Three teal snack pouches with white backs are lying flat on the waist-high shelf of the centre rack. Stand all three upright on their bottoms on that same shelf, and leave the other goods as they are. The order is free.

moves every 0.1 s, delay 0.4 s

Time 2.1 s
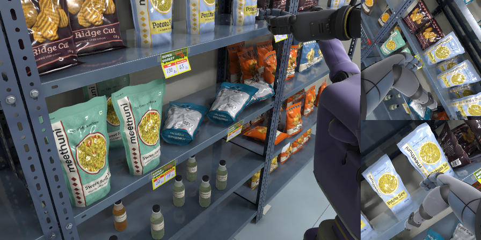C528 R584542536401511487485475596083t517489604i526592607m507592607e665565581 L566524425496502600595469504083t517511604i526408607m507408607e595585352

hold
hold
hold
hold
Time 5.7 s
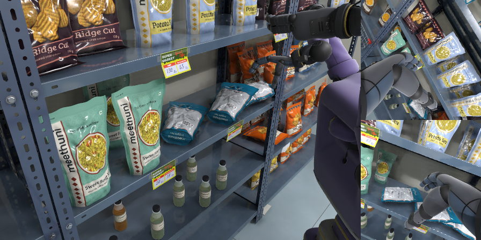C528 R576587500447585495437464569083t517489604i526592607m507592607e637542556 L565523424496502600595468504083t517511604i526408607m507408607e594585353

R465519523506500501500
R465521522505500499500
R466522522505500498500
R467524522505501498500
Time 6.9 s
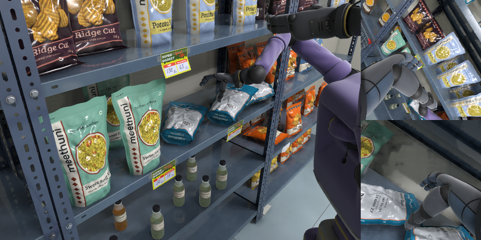C528 R531614532451585518435451558083t517489604i526592607m507592607e618563562 L565523425496502600595468504083t517511604i526408607m507408607e594585353

R499504505
hold
hold
hold
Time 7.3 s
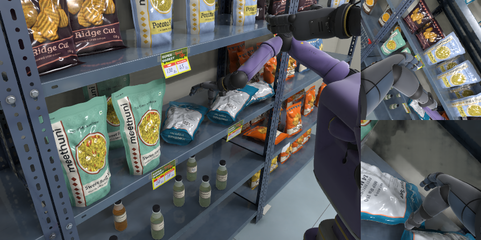C528 R522629544468592522426461555083t517489604i526592607m507592607e613568560 L565523425496502600595468504083t517511604i526408607m507408607e594585353

hold
R517487505506495500500
R534474510513491500500
R541469512515490501500
R540470512515490500500
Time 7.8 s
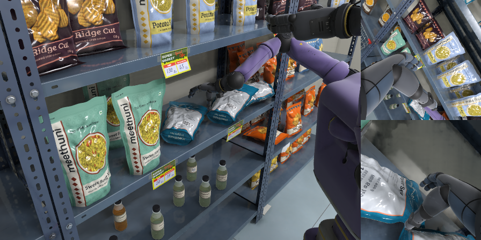C528 R521630545470593522425463555083t517489604i526592607m507592607e613569560 L565523425496502600595468504083t517511604i526408607m507408607e594585353

R538471512515490500500
R538471512516490500500
R539471513516491500500
R539471512515491500500e546521525
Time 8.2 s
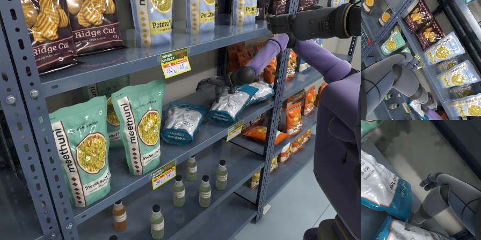C528 R533622549466588533421454540083t517489604i526592607m507592607e624565568 L566523425496502600595468504083t517511604i526408607m507408607e594585353

R534474510513491500500e540538525
R529478508512492500500e531550522
R524481507510494500500e521552516
R514488504506497500500e509534508
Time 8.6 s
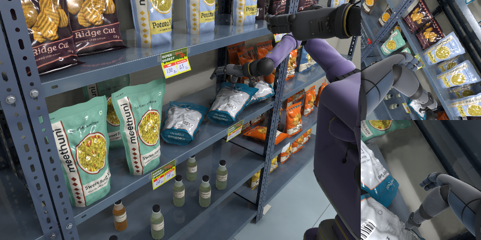C528 R549609555460578548417447516083t517489604i526592607m507592607e643566578 L565523425496502600595468504083t517511604i526408607m507408607e594585353

R505495501e500508501
Re500496500
hold
hold
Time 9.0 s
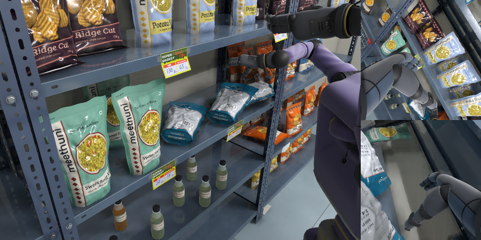C528 R562599560453569555416446497083t517489604i526592607m507592607e658587588 L565523425496502600595468504083t517511604i526408607m507408607e594585353

hold
hold
hold
R501499502499501500500
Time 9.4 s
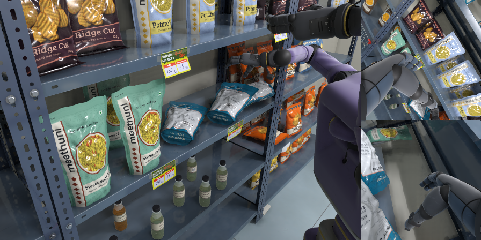C528 R563598560453568557416446495083t517489604i526592607m507592607e658590588 L565523425496502600595468504083t517511604i526408607m507408607e594585353

R501500506498502501500
R500502510496504501500e501508502
R500504514494505501500e502507500
R499505517493506501500e501508500
R498507518491507501500
R496510519490508501500
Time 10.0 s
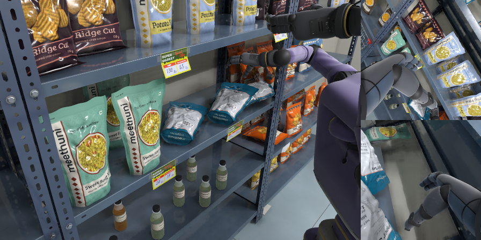C528 R562599561454569556416446497083t517489604i526592607m507592607e658591588 L565523425496502600595468504083t517511604i526408607m507408607e594585353

R495513518489508501500e495519499 Le501501500
R493515515489508501500e491527499
R490518512488507501500e488527497
R488517508488506501500e485525495
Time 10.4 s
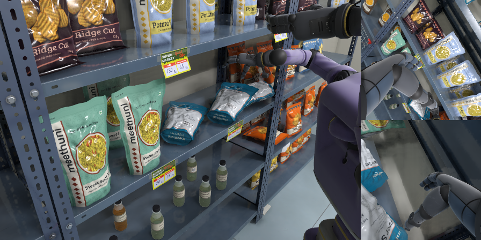C528 R561602568458574552417445511083t517489604i526592607m507592607e658597589 L565523425496502600595468504083t517511604i526408607m507408607e594585353

R485520502488506500500e479527493
R481519496489505499500e474524491
R478517490490503499500e471521489
R476514485491502499500e470518488
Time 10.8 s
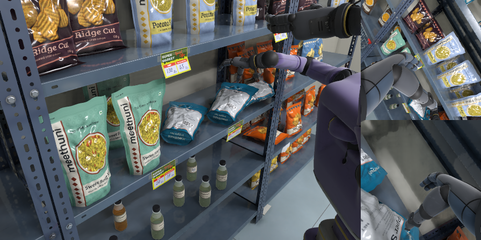C528 R557609575462582543421447530083t517489604i526592607m507592607e655605588 L565523425496502600595468504083t517511604i526408607m507408607e595585353

R475511480492501499500e469513487
R474508476493501499500e467509485
R475504473495500499500e467505484
R476501472496499500500e468502483
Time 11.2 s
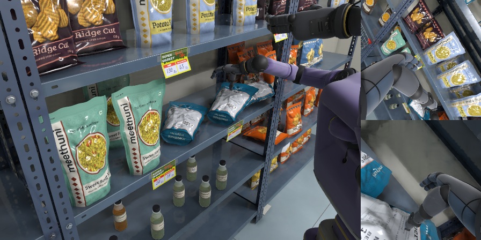C528 R549618574466589530422455545083t517489604i526592607m507592607e645615585 L565523425496502600595468504083t517511604i526408607m507408607e595585352

R478498472498499500500e470498483
R480495473499499500500e472495484
R482493475500499500500e475493485
R485492478e479494486
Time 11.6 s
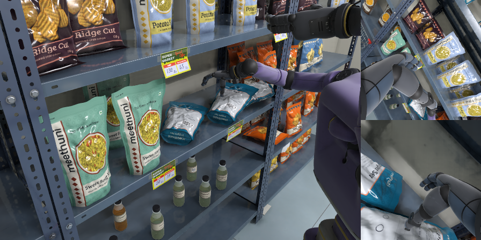C528 R537623564468593521422462550083t517489604i526592607m507592607e631619579 L565523425496502600595468504083t517511604i526408607m507408607e595585353

R488491481501499500500e482493487
R491492484e485493489
R494493488501499501500e489495492
R497495492e492496494
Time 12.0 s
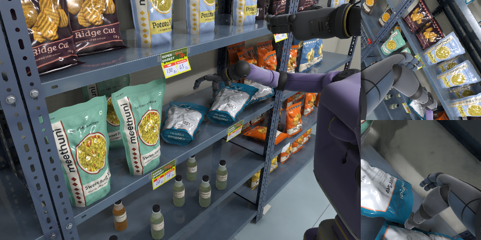C528 R527622552469593518421464550083t517489604i526592607m507592607e620617572 L565523425496502600595468504083t517511604i526408607m507408607e595585353

R499497496
hold
hold
R501498499
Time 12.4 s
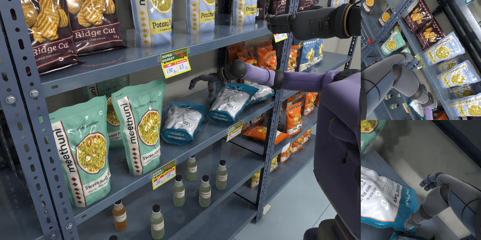C528 R522619545468593519421463548083t517489604i526592607m507592607e614614568 L565523425496502600595468504083t517511604i526408607m507408607e595585353

hold
R501502500500501500500
R499512500500504500500
R497521500501506500500
R498524499500506500500
R500524500500504500500
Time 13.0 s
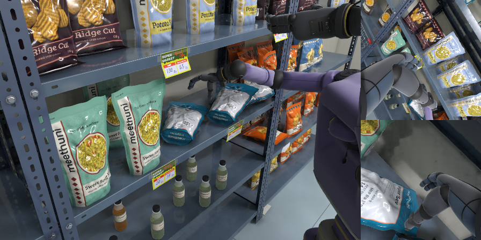C528 R522619544468593519421463548083t517489604i526592607m507592607e613613567 L565523425496502600595468504083t517511604i526408607m507408607e595585353

R501524500
R501525499
R501525499
R501525499
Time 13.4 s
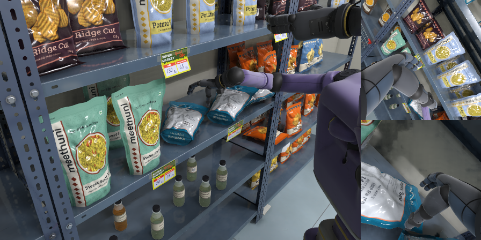C528 R521627544470593521424463554083t517489604i526592607m507592607e612617566 L565523425496502600595468504083t517511604i526408607m507408607e595585353

R501524500e503507499
R501520500
R502510500
hold
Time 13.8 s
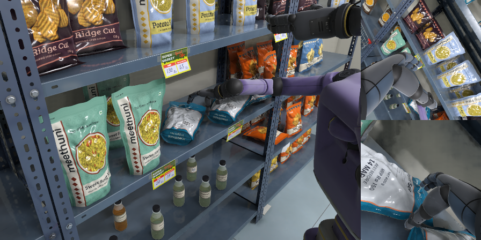C528 R520639544470593522425463554083t517489604i526592607m507592607e613622565 L565523425496502600595468504083t517511604i526408607m507408607e595585353

hold
hold
R500499500t500504501i500495500m500495500
R499499501
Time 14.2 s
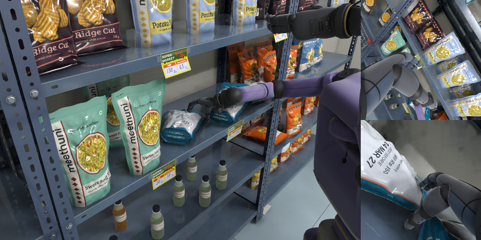C528 R520647545470593522425463555083t517489604i526592607m507592607e615625565 L565523425496502600595468504083t517511604i526408607m507408607e595585352

Ri500495500m500495500
Rt500507501i500495500m500495500
R501499500i500495500m500495500
Rt500506500i500495500m500495500
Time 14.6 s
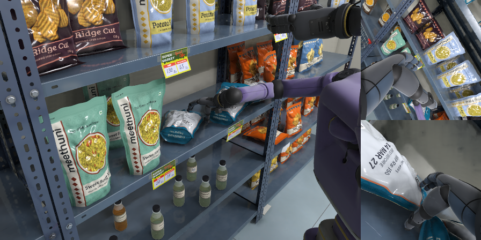C528 R520647545470593522425463555083t517490604i526591607m507591607e615625565 L565523425496502600595468504083t517511604i526408607m507408607e595585352

Rt500504500i500495500m500495500
Rt500504500i500495500m500495500
R501500500t500505500i500495500m500495500
Ri500495500m500495500
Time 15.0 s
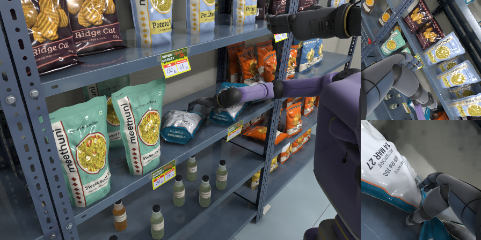C528 R520647545470593522425463554073t517497606i526585606m507585606e615625565 L565523425496502600595468504083t517511604i526408607m507408607e595585352

Rt500505500i500495500m500495500
R500499499t500505500i500495500m500495500
Ri500495500m500495500
Rt500505500i500495500m500495500
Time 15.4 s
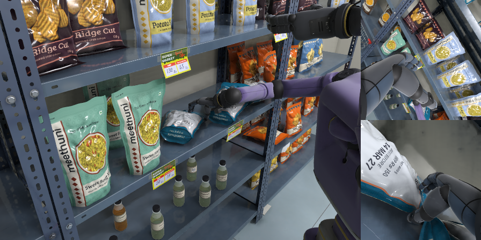C528 R520648545470593522425463554064t517501606i526581606m507581606e615625565 L565523425496502600595468504083t517511604i526408607m507408607e595585352

R501500500i500495500m500495500
Rt500504500i500499500m500499500
Rt500504500i500501500m500501500
Rt500504500i500496500m500498500
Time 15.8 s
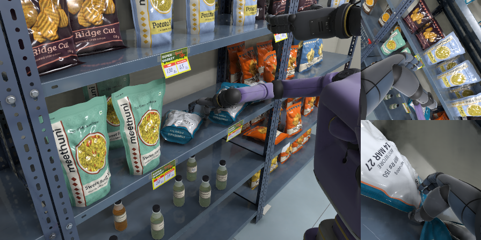C528 R520648545470593522425463555056t517505606i526577606m507577606e615625565 L565523425496502600595468504083t517511604i526408607m507408607e595585352

Rt501515499i500488499m500493500
Rt501524496i500480497m500488499
Rt502527495i500478496m500487499
Rt502523493i500479495m500488498
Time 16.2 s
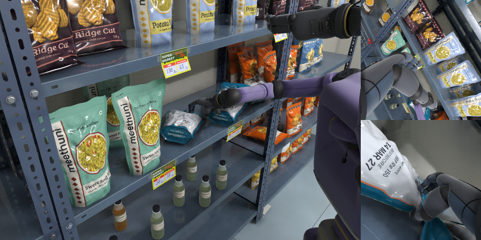C528 R519648545470593522425462555053t517508606i526576606m507576606e615625565 L565523425496502600595468504083t517511604i526408607m507408607e595585352

Rt502518494i500482495m500490498
Rt501515495i500483495m500491499
Ri500485496m500493500
Rt501511496i500486496m500494500
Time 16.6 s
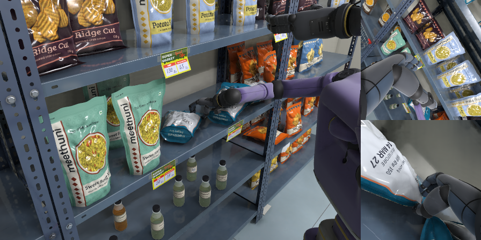C528 R520648545470593522425462554024t518525604i526565605m507565605e615625565 L565523425496502600595468504083t517511604i526408607m507408607e595585352

Rt501512495i500486495m500494499
Rt501514494i500486495m500494499
Rt501515493i500485494m500493498
Rt501516493
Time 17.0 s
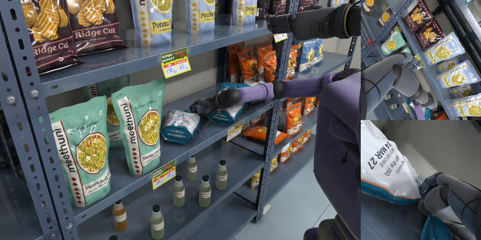C528 R519648545470593522425462554003t518536601i526555604m507555604e615625565 L565523425496502600595468504083t517511604i526408607m507408607e595585352

Ri500484493m500492497
R502497499t501517493
R502492497502499498500
R500485496505498497500t503518492i500485493m500493498
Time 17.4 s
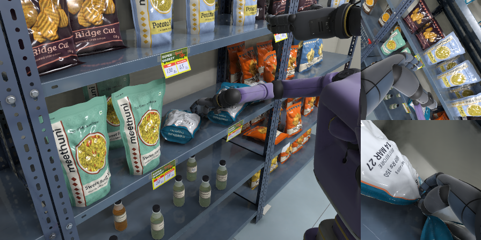C528 R519648545470593522425463555002t519536602i526553605m507553605e615625565 L565523425496502600595468504083t517511604i526408607m507408607e595585352

R497480496507497496500t503518492
R495477496509496494500m500493498
R492472494512495493500t504519491i500485493
R491468493514494492500m500493498
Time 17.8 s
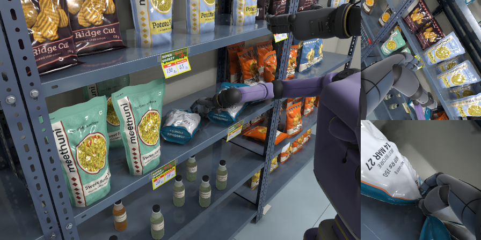C528 R520647545471593523424463554000t516535603i526551605m507551605e614624565 L565523425496502600595468504083t517511604i526408607m507408607e595585352

R490466493515493492500m500492497
R490467494515493492500i500484492e483478486
R490469494515494492500t504518492e484478485
R490470494515494493500e485481484
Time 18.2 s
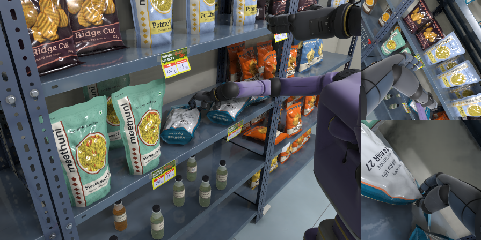C528 R517638543477591534418463544000t515536603i526551605m507551605e609620561 L565523425496502600595468504083t517511604i526408607m507408607e595585352

R490470493516493494500t504519491i500484492m500491497e487482484
R490471493516493494500m500492497
R490473493516493495500t505521490i500484492
R490475494516493495500m500492497
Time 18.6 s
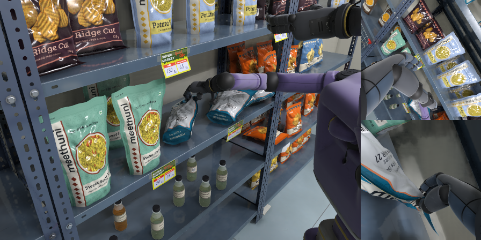C528 R512625541485584552410466528000t516537603i526550606m507550606e602611555 L565523425496502600595468504083t517511604i526408607m507408607e595585352

R490476494516493495500t505523489
R490477494516493496500t505525488i500485492m500493497
R490479493516493497500
R490481494516493497500i500486493
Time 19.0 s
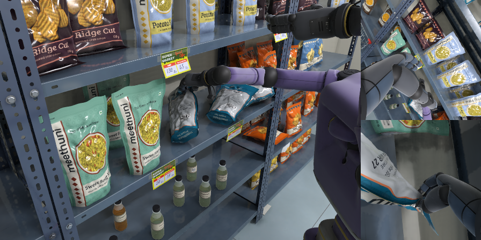C528 R507613539486570570405470510000t515534604i526549605m507549605e597603549 L565523425496502600595468504083t517511604i526408607m507408607e595585353

R489482493516493497500m500494498
R489484494516493497500
R489485493517493498500
R490487494517493499500
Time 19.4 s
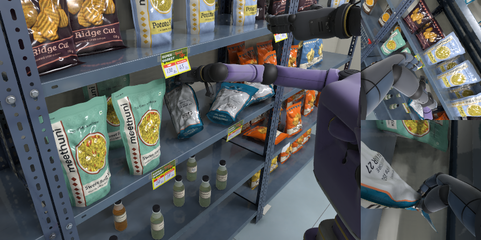C528 R502604536482553583403477494000t515532605i526546604m507546604e594598544 L565523425496502600595468504083t517511604i526408607m507408607e595585352

R489489493516493499500t503527487e497495491
R489491494516492499500e497495493
R489493494516492500500i500486493
R489494495516492500500
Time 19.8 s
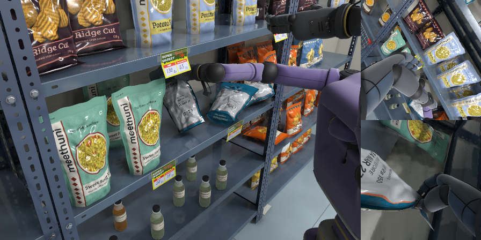C528 R496597534475531591404485479000t517532606i526546604m507546604e592595540 L565523425496502600595468504083t517511604i526408607m507408607e595585352

R489496494517492500500
R490498495515493501500m500493497
R494503496509496501500
R499505499i500485492
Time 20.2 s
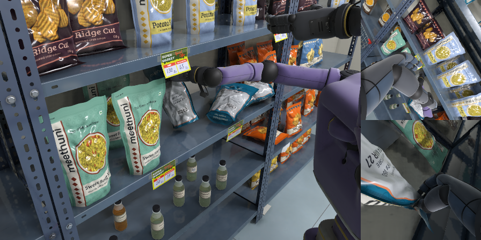C528 R490593532464509593407493465000t517532605i526546605m507546605e592594538 L565523424496502600595468504083t517511604i526408607m507408607e595585353

R502503500
hold
hold
hold
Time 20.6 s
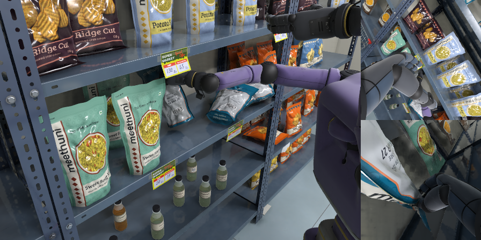C528 R485593529456490589410500456000t517533605i526547605m507547605e591595536 L565523425496502600595468504083t517511604i526408607m507408607e595585353

hold
R502498500
Rt502527487
R503498500
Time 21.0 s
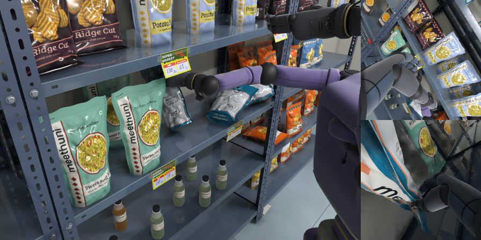C528 R485594529456489589410500456000t517533605i526548606m507548606e591596537 L565523425496502600595468504083t517511604i526408607m507408607e595585353

hold
hold
hold
hold
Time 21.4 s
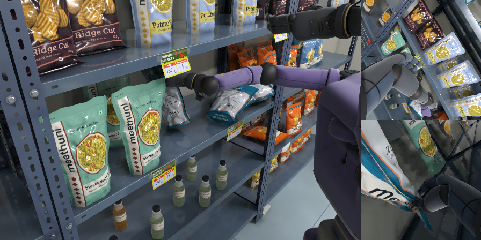C528 R485594529456490589410500456000t519531606i526547606m507547605e591596537 L565523425496502600595468504083t517511604i526408607m507408607e595585353

hold
hold
hold
hold
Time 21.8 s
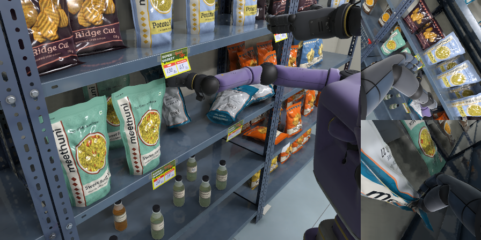C528 R486595529456490589410500456000t518530606i526546605m507546605e591596537 L565523425496502600595468504083t517511604i526408607m507408607e595585353

hold
hold
hold
hold
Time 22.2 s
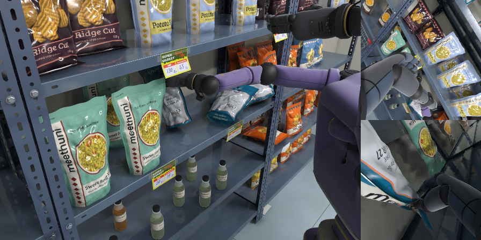C528 R486595529456490589410500456000t517530606i526546604m507546604e591596537 L565523425496502600595468504083t517511604i526408607m507408607e595585353

hold
hold
hold
hold
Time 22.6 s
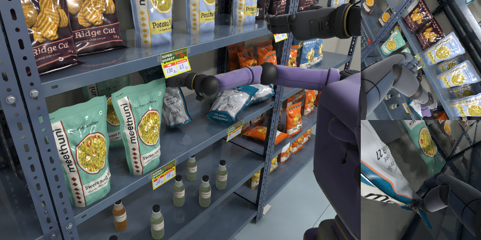C528 R486595529456490589410500456000t517529606i526545604m507545604e591596537 L565523425496502600595468504083t517511604i526408607m507408607e595585353

hold
hold
hold
hold
